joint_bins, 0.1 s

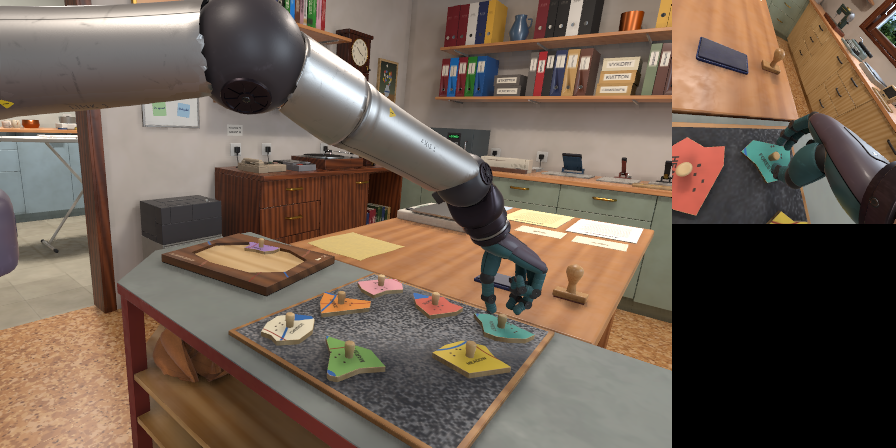R joints 55 85 53 43 -80 37 36, 665 -462 57, 0 0 -100, 74 -67 0, 28, tips 15 26 124, 24 68 125, 6 69 125, -10 40 66, -21 39 60. Torso joints 692. Camera -14 -565 330, 82 53 -24, 55 -83 5

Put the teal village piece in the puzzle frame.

128 128 128 128 128 128 128 73 128 128 128 128 128 128 128 128 128 128 128 128 128 128 128 128
